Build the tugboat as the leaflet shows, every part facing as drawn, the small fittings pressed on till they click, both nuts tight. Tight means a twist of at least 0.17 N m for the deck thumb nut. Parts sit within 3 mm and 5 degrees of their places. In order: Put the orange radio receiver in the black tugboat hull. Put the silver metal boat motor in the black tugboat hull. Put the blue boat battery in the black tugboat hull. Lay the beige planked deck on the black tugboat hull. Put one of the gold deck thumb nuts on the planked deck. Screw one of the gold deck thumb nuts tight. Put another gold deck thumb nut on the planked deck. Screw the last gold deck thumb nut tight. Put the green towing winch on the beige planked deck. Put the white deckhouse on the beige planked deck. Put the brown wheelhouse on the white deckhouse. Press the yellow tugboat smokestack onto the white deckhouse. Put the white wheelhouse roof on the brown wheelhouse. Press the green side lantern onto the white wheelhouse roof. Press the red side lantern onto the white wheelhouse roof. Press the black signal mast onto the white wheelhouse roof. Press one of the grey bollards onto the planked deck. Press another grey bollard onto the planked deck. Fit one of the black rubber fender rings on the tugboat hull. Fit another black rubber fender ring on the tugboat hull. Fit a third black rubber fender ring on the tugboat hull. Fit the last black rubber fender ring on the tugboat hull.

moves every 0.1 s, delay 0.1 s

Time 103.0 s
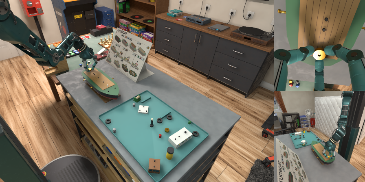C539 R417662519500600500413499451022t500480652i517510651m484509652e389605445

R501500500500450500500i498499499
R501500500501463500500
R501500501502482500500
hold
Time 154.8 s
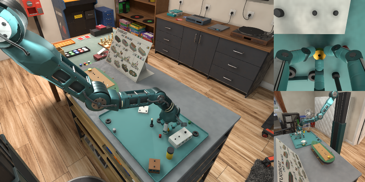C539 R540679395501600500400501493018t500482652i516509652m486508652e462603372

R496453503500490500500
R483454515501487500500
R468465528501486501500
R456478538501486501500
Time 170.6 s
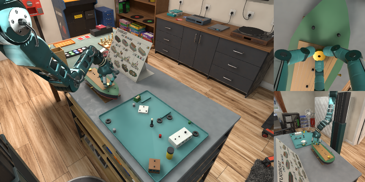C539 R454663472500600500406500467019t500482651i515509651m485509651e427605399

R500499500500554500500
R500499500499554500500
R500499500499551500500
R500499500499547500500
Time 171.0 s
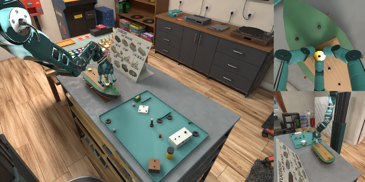C539 R454663472500600500409500542019t500482651i515509651m485509651e428595413

R500499499500534500500t500505498i493496497m507496497
Rt500499500i499500500m500500501
R500499500500491500500i501500500m499500500
R500500500500468500500
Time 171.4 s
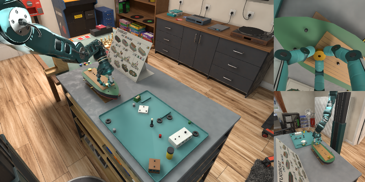C539 R454663472500600500431500572021t500481651i516509651m484509652e431584423

R500500499500453500500
R500500499500448500500
R500500499500447500500
R500500499500446500500i498499499
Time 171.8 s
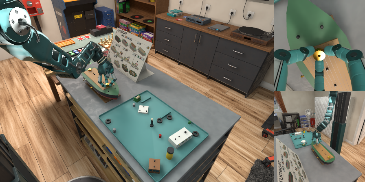C539 R454663472499600500401500515022t500480651i517510651m483510651e428596412

R500501499500446500500
R501501499500446500500
R501500499501446500500m502499499
R500500500501446501500
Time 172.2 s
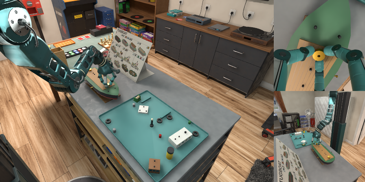C539 R454663472500600499419499441022t500480651i516509651m483510651e427605399

R500500500501456500500t500502500i498499500m503498499
Rt500507497i492495496m509495496
R501500500500505500500t500511496i486492493m514492493
R500501500500531501500
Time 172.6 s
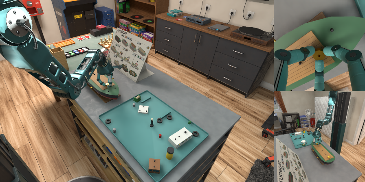C539 R454663472500600500455500411020t500481651i515509651m484509651e429608392

R500500500500548500500t500510496m514492493
R500500500500554500500
R501500500500554499500t500510495
R501500500499554499500
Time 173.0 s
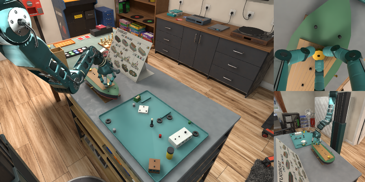C539 R454663472500600500406500466018t500482651i514508651m485509651e427604401

R501500500499554500500
R501500500500554500500
R502500500500553500500
R502500500499550500500
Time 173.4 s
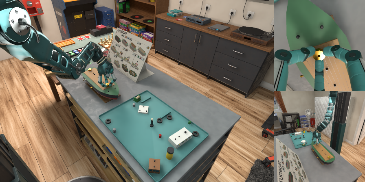C539 R454663472500600500409500541018t500482651i515508651m485509651e428593415

R502500500499543500500t500507497i490494495m510494495
R502500499499526500500t500502499i496498498m504498498
R502500499500504500500t500499500i500500499m499500500
R501500499500479501500i500500499
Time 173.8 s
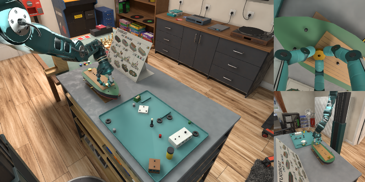C539 R454663472501600499432501573020t500482651i516509651m484509651e431583424

R501501499500459501500i499500500
R500501499500449501500
R499500499501446501500
R499500500501445500500i498499499
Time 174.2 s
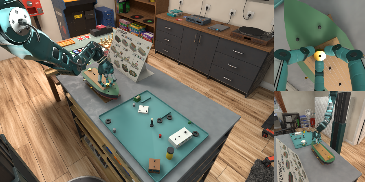C539 R455662472499600499401500516022t500481651i517510652m483510652e427597410

R499501500501445500500i498499499
R500501499500445500500i498499499
R500500500501445500500i498499499m502499499
R500500500501446501500t500501500
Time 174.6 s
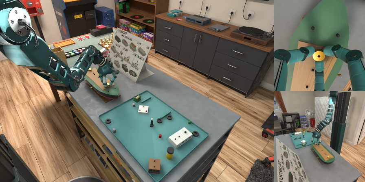C539 R454663472500600498414499450022t500480651i516509651m483510651e427604400

R500500500501448501500
R500500500501465500500t500502499
hold
R500500501t500502499m502499499
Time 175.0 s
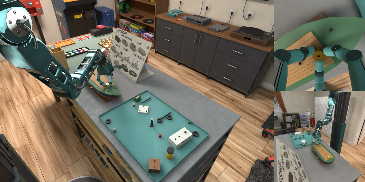C539 R454663471501600499457500410021t500480651i516509651m483510651e429608393

hold
Rt500499501i501500501m501500500
R500499501501501501500t500503499i495497498m506497498
R499499501501505501500t500508497i488493495m512493495
R499500501500522501500t500511495i486492492m514492492
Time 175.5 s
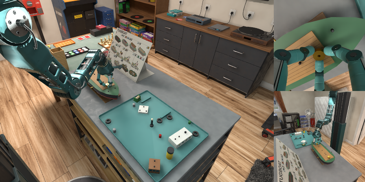C539 R454663472500600500457500410022t500480651i516509651m483510651e429608392

R499500501500540501500m513492493
R499500502500551500500
R500500502500554500500
R500499502499555500500t500509496
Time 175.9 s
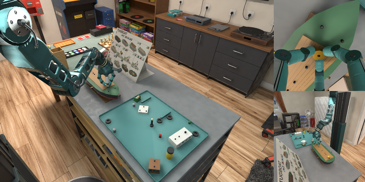C539 R454663472499600500420499440018t500482651i515508651m485509651e427606396

R500499501499555500500
R500500502499554499500
R500500501499554499500
R500499501499552500500
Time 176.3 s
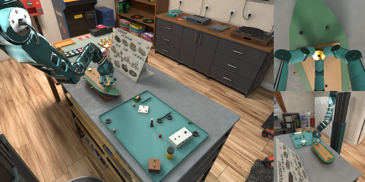C539 R454663472499600501402499522018t500482651i515509651m485508651e428595412

R501499501499550500500i489493494m510494494
R501499501499535500500t500504499i495497498m505497498
R501499500499514500500t500499500i501500500m499500500
R500499500500487500500
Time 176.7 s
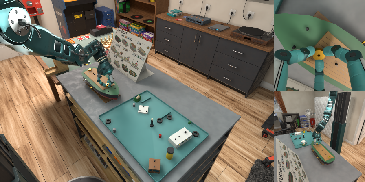C539 R454663472500600501429499570019t500481651i515509651m485509651e431585422

R500500500500465500500
R500500499500452500500
R500500499500448500500
R501500500501447500500t500502499
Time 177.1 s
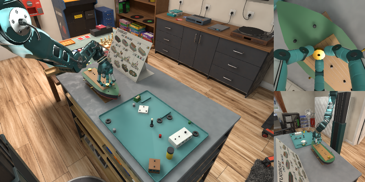C539 R454663472499600500407499538022t500479651i517510651m484509651e428593415

R500501500501446500500i498499499
R500501499501446500500
R501500499501447499500i497498499
R501500500501447499500t500502500
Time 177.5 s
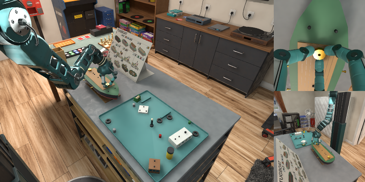C539 R454663472499600500407499462022t500480651i517510651m484509651e427604400

R501500500501447500500t500498501i501501501m497502502
R501500501501461500500t500501500i498499499m501499500
Rt500505498i492495496m508496497
R500501500500511500500t500510495i485491492m514492492
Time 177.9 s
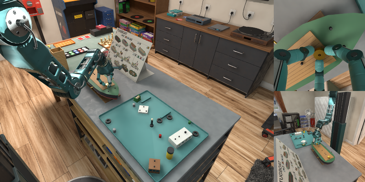C539 R454662472500600501455500411023t500480651i518510652m483510652e429608393

R499501500499535500500t500509495m514492492
R499500500499549500500t500506497i489494494m511494494
R500500500500554500500t500507497i488493494m512493494
R500500501500554500500t500508497i487492493
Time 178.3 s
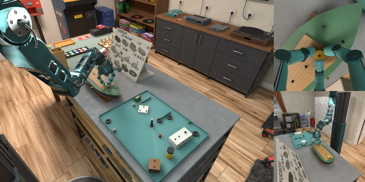C539 R454663472499600500418499443019t500482650i516509651m485509651e427605398

R499500501499554500500
R499500501499555500500
R500500501499555500500
R500500501499553500500
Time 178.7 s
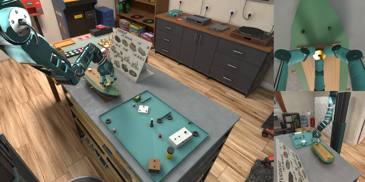C539 R454663472499600501400499507019t500482650i516509651m485508651e427599408

R500500501499551500500
R500499500499540500500t500505498i493496497m507496497
Rt500501500i499500500m501500500
R500500501499496500500t500499500i501500500m499500500
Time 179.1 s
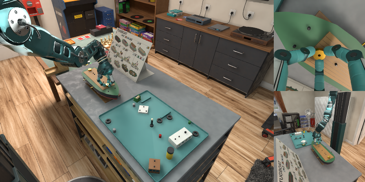C539 R454663472500600501427499568019t500482651i516509651m485508651e431586421

R499500501499471500500
R499500500500455500500t500501499
R499500499500448500500t500502499
R500500499500447500500t500503499i499499500
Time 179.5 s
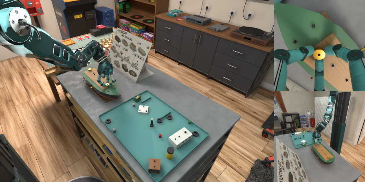C539 R454662472499600500406499534022t500480651i517510651m484509651e428596412

R500500499501447500500
R500500499501447500500t500503499
R500501499501447499500i498499499
R500501500501446499500t500503499
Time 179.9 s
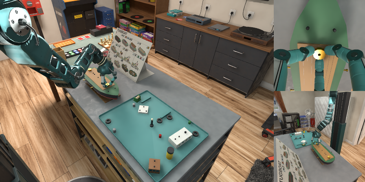C539 R454662472499600500405499468022t500480651i518510652m484509651e427603402

R500501500501446500500
R501500500501454500500t500503499i498499499m501499500
R501500500501475500500i497498499
hold
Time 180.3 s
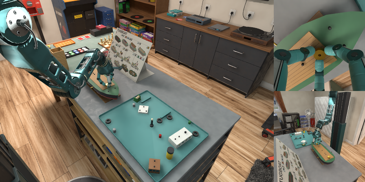C539 R454662472499600500451500413022t500481651i518510651m484509651e429608393

R500500500500499500500m502499499
hold
Ri497498498m503498498
R500501500500501500500t500499500i498499499m502499499
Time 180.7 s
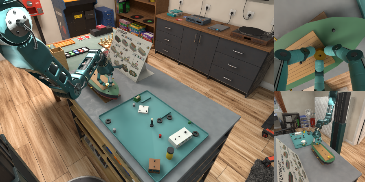C539 R454662472500600501457500410021t500482651i517510651m484509651e429608392

R499501499499502500500t500502500i494497498m506497498
R499501499499511500500t500506498i490494496m510494496
R499501499499530500500i491495496
R499501499499546500500t500507497i491494495
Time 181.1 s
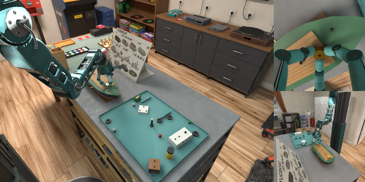C539 R454663472499600500452500412020t500482651i516509651m485509651e429608393

R499501500500553500500t500508497i490494495m511494495
R499501500500554499500t500509496i488493494m512493493
R499501500499554499500t500510496i487492494m513492493
R499501500499555500500
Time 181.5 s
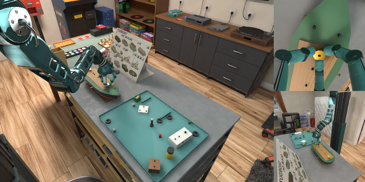C539 R454663472499600500407499464019t500482651i516509651m485509651e427604400

R499500500499555500500i488492493
R499500500499553500500
R499501500499550500500
R499500500499545500500t500508496i490494495m510493494
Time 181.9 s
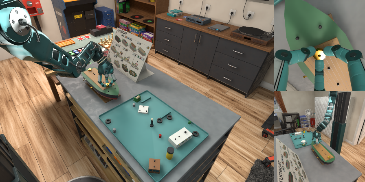C539 R454663472500600501408499539018t500482651i516509651m485509651e428594414

R499500500499528500500t500503498i496498498m504497498
R499500500499507501500t500499500i501500500m499500500
R499500501500481501500t500498500
R499501500500461501500
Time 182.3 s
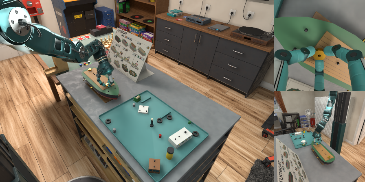C539 R454663472500600500431500573020t500481651i516509651m484509651e431584423

R499500500500450500500
R500500499500446500500
R500500499500445500500t500502500
R500500499501446500500
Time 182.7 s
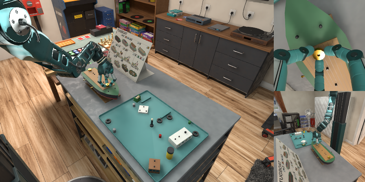C539 R454663472499600499401499517022t500479651i517510651m484509651e427597410

R500500500501446500500
R500500499501446500500t500503499
R500500499501446500500
R501500500501448500500t500499500i503502501m499500501
